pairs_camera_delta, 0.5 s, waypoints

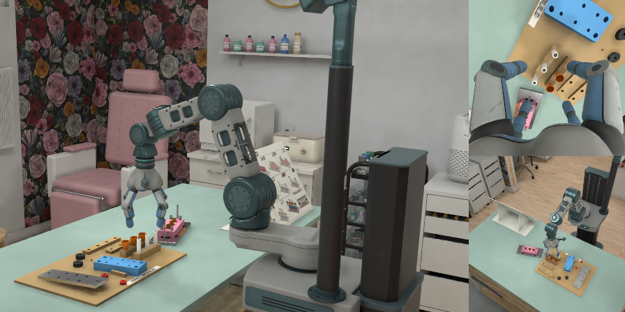R -273 189 1807, -3 98 20, -80 -14 58, 103, tips 0 -61 158, 61 0 158, 0 61 157, -61 0 158. Base. Camera 1522, 3 -98 -20

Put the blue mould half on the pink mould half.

position x=-22 y=+36 z=-85 rotation rx=+0.9 ry=-44.6 rz=-9.1 grip=+1 thumb thumb_x=+0 thumb_y=+0 thumb_z=+0 index index_x=+0 index_y=+0 index_z=+0 middle middle_x=+0 middle_y=+0 middle_z=+0 ring ring_x=+0 ring_y=+0 ring_z=+0 | base forward=+0 left=+0 turn_left=+0.0
